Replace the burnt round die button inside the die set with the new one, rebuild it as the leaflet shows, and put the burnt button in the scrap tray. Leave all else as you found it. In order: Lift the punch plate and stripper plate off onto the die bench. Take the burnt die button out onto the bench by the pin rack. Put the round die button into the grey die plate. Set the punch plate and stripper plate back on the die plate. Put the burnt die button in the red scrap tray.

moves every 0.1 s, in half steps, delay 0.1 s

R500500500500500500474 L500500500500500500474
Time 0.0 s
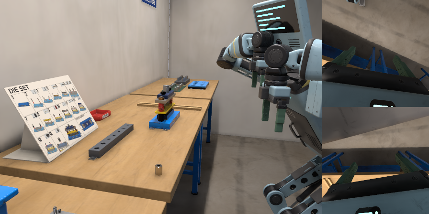C513 R611549550500600500495500400110e591518621 L588563453500600500495500400110e650517408

R500500506499504499500 L510496505501496499500
R498500513497510497500e506494524 L524492511503490497500
R496500525496518496500e515484543 L542484519503484494500
R494498535493526495500e519488559 L560476524505476493500
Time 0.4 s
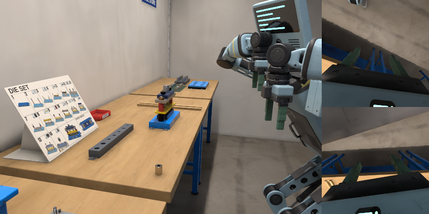C513 R610549553502600498487498401084e593517626 L593561455502600502502502400084e652518408

R491498541492530494500e517500566 L567478525507470490500
R491498544490532493500 L564488519509468489500
R490498545490534493500 L553502513509468489500e520536487
R490500545490534493500 L542512507507468490500e513542488
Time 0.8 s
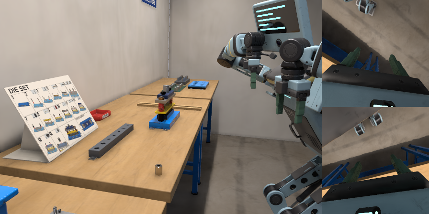C513 R608549562505599490463493407084e597518640 L607558460507599509525507404084e658524405

R490500545493530493500 L530520505507468490500e505554485
R489498541493528493500 L518528502507472490500e499556487
R489498538493528493500 L508532500507474490500e505538493
R490498539492530494500 L504534504506472489500e519508496
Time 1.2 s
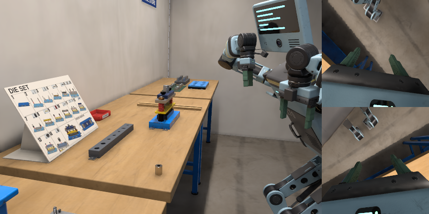C513 R606549571508598483443490419084e602522653 L611564460511598517547510412084e659535402

R490498542492532494500 L498536510506468489500e521486502
R491498544492534494500 L490536512507468490500e510492502
R490498545493534493500 L480534516507468490500e493504498
R488498543492532491500 L472528526507466490500e469524496
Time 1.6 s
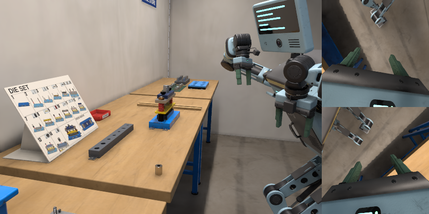C513 R604548581507596474423489437084e610525665 L609572463514596525567509427084e661534402

R490498542490530493500 L469522534507468490500e446556495
R492498535493528495500 L469510540507474493500e424600500
R493500528496524496500 L473502541506478495500e413612509
R493500528496520496500 L473498541504480496500e416590521
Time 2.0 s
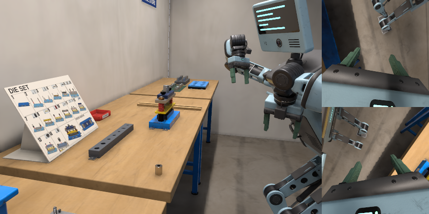C513 R602548589505595468411489455084e618529674 L603574471514593533582508443084e645553403

R490500534493522495500 L465488557505478493500e400574536
R487500539492528494500 L459476579506474492500e383554551
R486500543490532493500 L457466592505476493500e385520555
R485498546490534493500 L460460592505478493500e400488551
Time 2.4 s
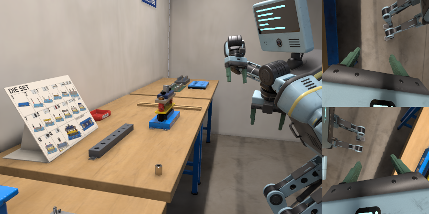C513 R599548597502592461404492475084e626532681 L594570487512591539591505459084e622563412

R488496546490534493500 L465456589506480495500e412478555
R490496548492532494500 L468454587504482496500e416480562
R488498546493532493500 L471450587504484496500e420476569
R488500543493532493500 L475448588504484496500
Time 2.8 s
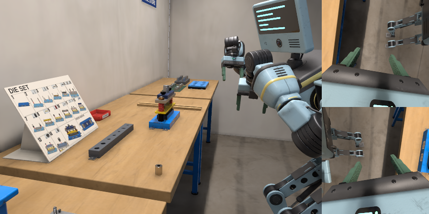C513 R597547606497590456400495497084e634535685 L587561504511590542595503470084e607560422

R490500534493526495500 L477448587504484496500e444452560
R495500524494518497500 L476446583506484497500e455444555
R497500514497510497500 L479454566506488497500e466460548
R498500504499504499500 L485470546503492497500e476474539
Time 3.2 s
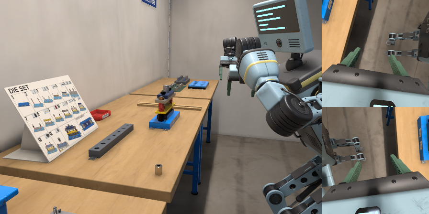C513 R595547613493588453401500515084e642538689 L582548524508588546598500483084e591548440

L491486525
hold
L499500501
hold
hold
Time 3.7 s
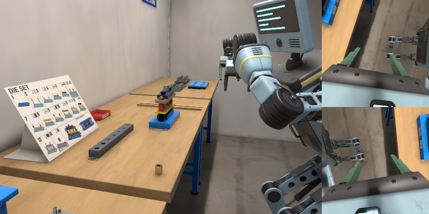C513 R595547613493588452401500516084e643538689 L580547527508588547599500484084e589546443

B504499499
B512498498
B522496497
B533494495
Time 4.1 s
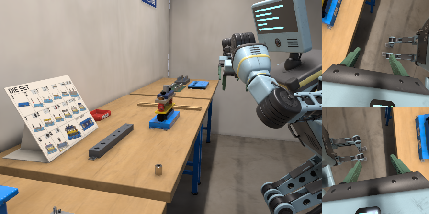C513 R591547614492588453401500516084e638538690 L576546529508588547599500484084e584546444

B542492493
B550490492
B556489491
B561488490
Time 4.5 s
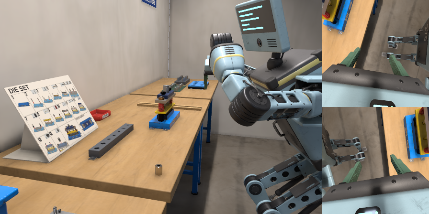C513 R571547622491588453402500518084e621538697 L554546537509588547598500481084e560546452

B563488490
B564488490
B563488490
B561488490
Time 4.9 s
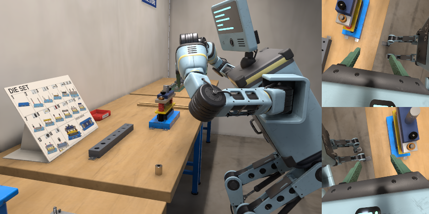C513 R545547633490588453402500521084e598538706 L526547548511588547598500478084e530546463

B557489491
B551490492
B543492493
B535494494
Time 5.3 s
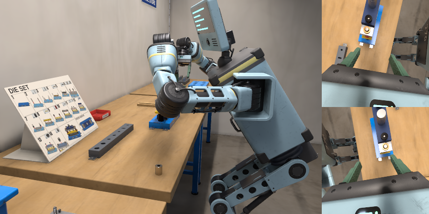C513 R525547642489588453403500524084e579538714 L503547558512588546597500476084e505546473

B525495496
B515497498
hold
hold
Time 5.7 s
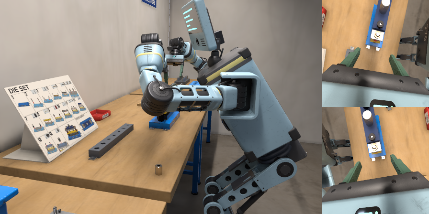C513 R518547645488588453403500525084e573538717 L495547562512588546597500475084e497546476

R500512494500500500494 L505512506500500500494 B500500500
R493532490 L505530520
R485558484500502500500 L501554540500502500500
R485574475 L504568551
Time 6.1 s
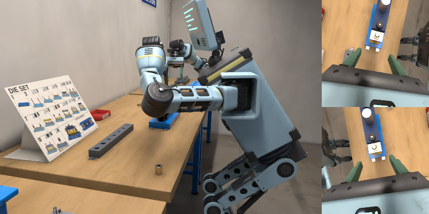C513 R517554643488588453403500525078e573540717 L496553566512588546597500474078e496550478

R489584467500502500500 L509580557
R487588463 L509584557
R485584460 L509584551
R485576460e471516492 L512580546
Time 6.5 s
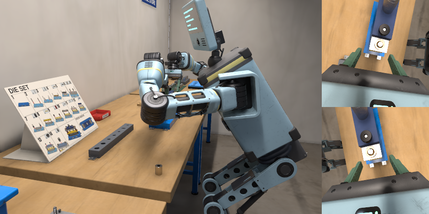C513 R514573635488588454403500526078e569545716 L498571578513588546597500474078e494559485

R489560467e479508495 L511566536
R492544477 L508550526
R496532484 L505536517
R498522489 L504526513
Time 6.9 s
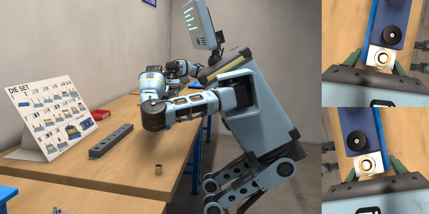C513 R512583629488588454403500526078e566547715 L500582584513588546597500474078e494565488

R497510494 L503512506
L501504501
hold
R500500500500500500468 L500500500500500500468
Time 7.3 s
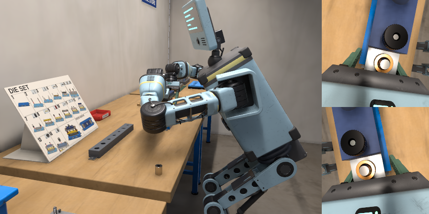C513 R512585628488588453403500526078e564548715 L500585585512588546597500474078e494567489

hold
hold
L491502503501500501500
hold
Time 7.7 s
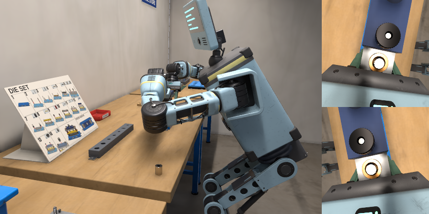C513 R513585628489588453403501526056e565548715 L502585585513588546596500474056e494567489

hold
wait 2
R488490505 L489492502
R488478505 L490480501
R490464507 L489466500
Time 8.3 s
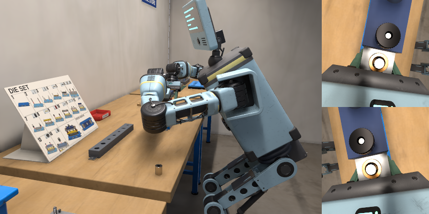C513 R513585628490588453403502526056e565548715 L502585585514588546596498473056e494567489

R490446507 L489448500
R490428504 L487428498
R490418504 L486416499
R491414505 L487412501
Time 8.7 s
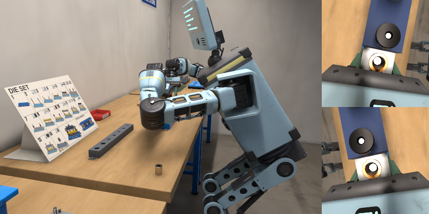C513 R513575628490588453403503526056e563545714 L501575585515588546596498473056e493561491

R494412508 L487410501
R494414508e493466493 L487414501
R493418510e495466494 L487418501
R488428517e497470494 L486426508
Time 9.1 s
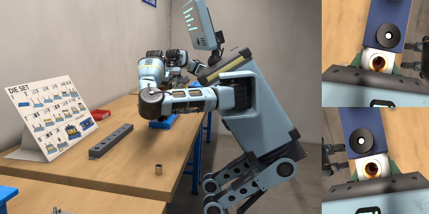C513 R512561629489588454404502526056e561539713 L500561586514588546596499473056e491553495

R488438528e500484497 L487436515
R480442552e511490503 L479440536
R469458575 L468456560
R461474593 L459472576
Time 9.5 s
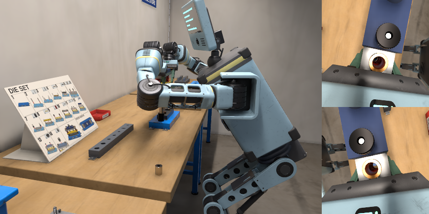C513 R506553638489588453403501525056e562538713 L495553595513588546596499474056e489546505

R455480602 L454482583
R459478603 L453482585
R465484598 L454488580
R470504585 L459508571
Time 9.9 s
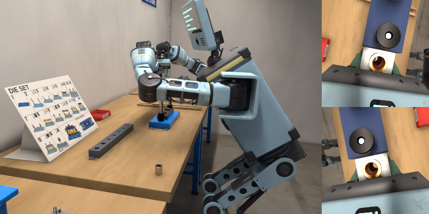C513 R496555658490588454403502525056e564541714 L485555615514588545596498473056e490543523

R476528568500502506500 L462532557
R484552545 L475556534
R495568524e528522510 L488568514
R500574508e527520508 L496578498
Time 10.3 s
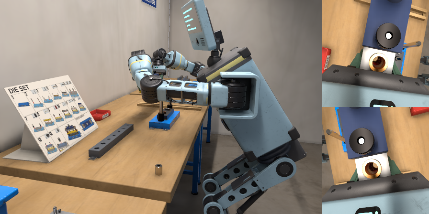C513 R492571669489588454404501526056e568546716 L479571626514588545596499472056e491550531

R501572501e518520505 L500578492
R501572499e514520503 L500576489
R501570499e514518503 L500572492
R500556500e510516502 L500556492
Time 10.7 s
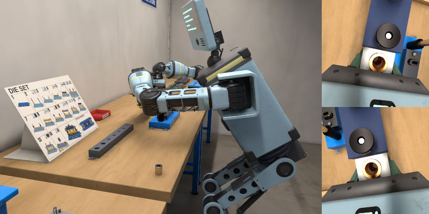C513 R491593668489588454403501526056e571551717 L479593625514588546596499473056e492564527

R499538501e503512500 L503538492
R499516501e503506500 L502516493
R500504503e507502502 L503504494
R500496506e507498502 L500496497
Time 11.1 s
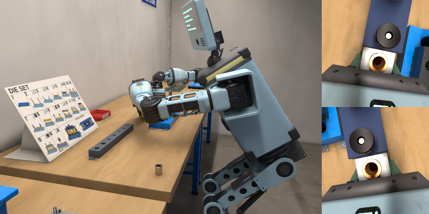C513 R491604668489588454403501525056e571554717 L480603625513588546596500474056e493569526

R501496504e500500500 L500500497
R500498506 L500500497
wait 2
L500488497500500500500
hold
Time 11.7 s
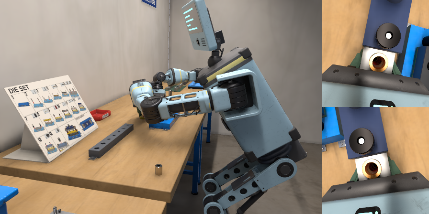C513 R491604668488588454403500525056e572554717 L480603625512588546596500474056e493569526

hold
hold
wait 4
L500500500500500500514
hold
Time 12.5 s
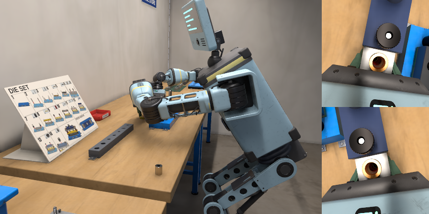C513 R491604668488588454403500525056e572554717 L480603625512588546596501474063e493569526

hold
L500498500
L500496500500500500510
L499484496
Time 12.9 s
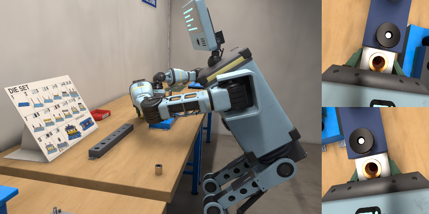C513 R491604668488588454403500525056e572554717 L480603624512588546596500474080e493569526

L496468490501500499500
L494438481
L497414476
L504404475496500501500
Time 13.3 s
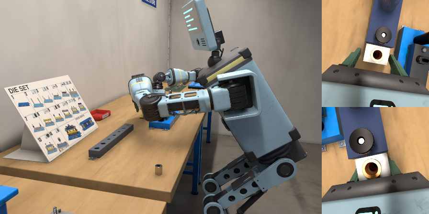C513 R491604668488588454403500525056e572554717 L479590621512588547596500474080e491563523

L514410474489500502500
L527418473480500505500
L539434469470500509466
L552454462466500510500
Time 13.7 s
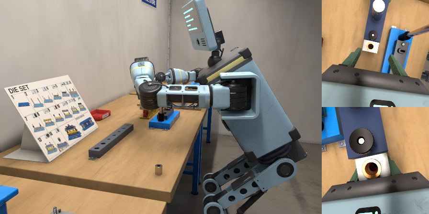C513 R491604668488588454403500525056e572554717 L484573614509594534597501474073e490549524

L563476453464500509500
L567504443464500509500e504444496
L569528439466500510500e503444483
L554550447473500506500e502466485
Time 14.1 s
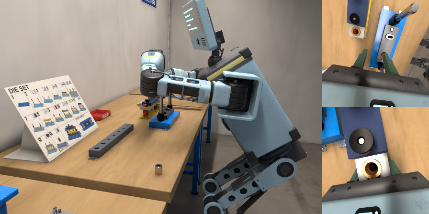C513 R491604668488588454403500525056e572554717 L499572602501600508597501474046e491537523

L537562463483500502500e499498490
L518554484492500500500
L507542496
L501522501
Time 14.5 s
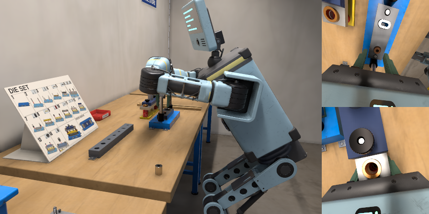C513 R491604668488588454403500525056e572554717 L504584597500600500597500474046e491538522

L499508501
L499502501
hold
hold
L500502500500500500496
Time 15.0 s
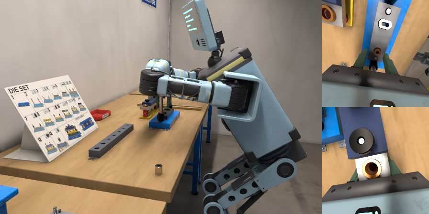C513 R491604668488588454403500525056e572554717 L504585597500600500597500474046e490539522

L504512499
L507522496500500503500
L504524496
L502522496500500500500
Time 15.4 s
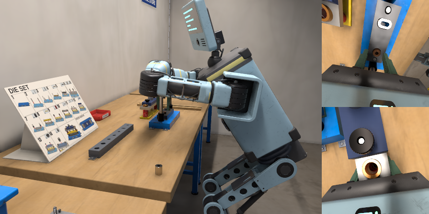C513 R491604668488588454403500525056e572554717 L505588597499600500596501474042e490541521

L500514497
hold
L501500501
L501500501500500500472
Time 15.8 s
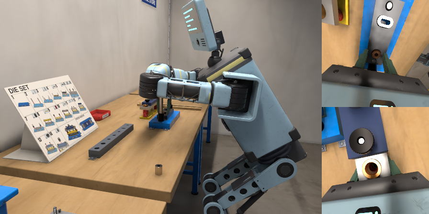C513 R491604668488588454403500525056e572554717 L505590596500600500597500474042e490542521

hold
hold
hold
hold
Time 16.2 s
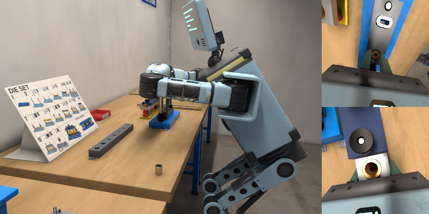C513 R491604668488588454403500525056e572554717 L505590596500600500596500474023e490542521

hold
L499488501
L496476501
L497466503
L497460503
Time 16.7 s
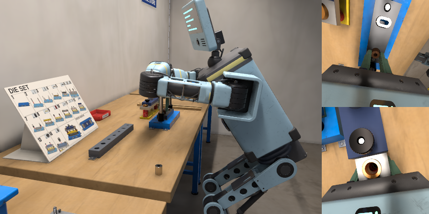C513 R491604668488588454403500525056e572554717 L505586596500600500596500474023e490540521

L490460501
L477464496
L447474489
L417486484
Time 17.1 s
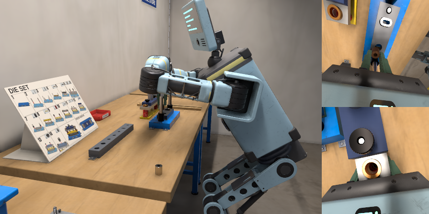C513 R491604668488588454403500525056e571554717 L499579595500600500597500474023e491536520

L400504481
L395518480
L395524483
L396524482
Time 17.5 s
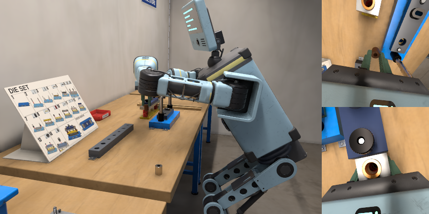C513 R491604668488588454403500525056e572554717 L476581591500600500597500474023e490539516

L400528481
L406536481
L414544487
L425548490
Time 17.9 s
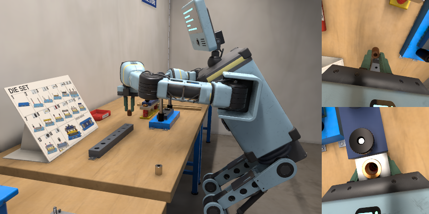C513 R491604668488588454403500525056e572554717 L455589587500600500597500474023e490543518

L452546495
L477538499
L493530504
L497524503
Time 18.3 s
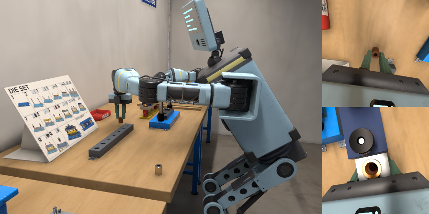C513 R491604668488588454403500525056e572554717 L448598586500600500597500474023e490548521

L499512501
hold
L501500501
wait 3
L499500501500500500515
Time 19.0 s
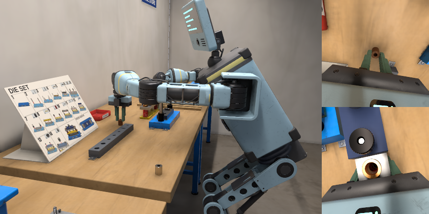C513 R491604668488588454403500525056e572554717 L448599586500600500597501474023e490549521

L499500501500500500513
hold
hold
L501494499500500500514
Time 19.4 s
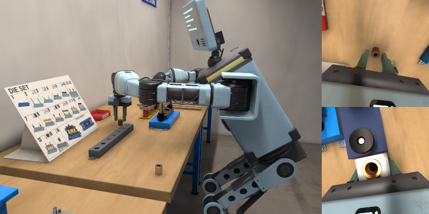C513 R491604668488588454403500525056e572554717 L448599586500600500597501474036e490549521

L503482497
L509474481
L517474451
L527480423
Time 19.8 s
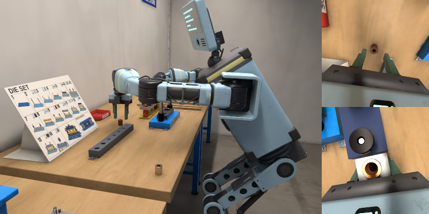C513 R491604668488588454403500525056e572554717 L450595581499600500596501474050e489546514

L535488408e504492393
L538490402e513492390
L538490400
L538490400
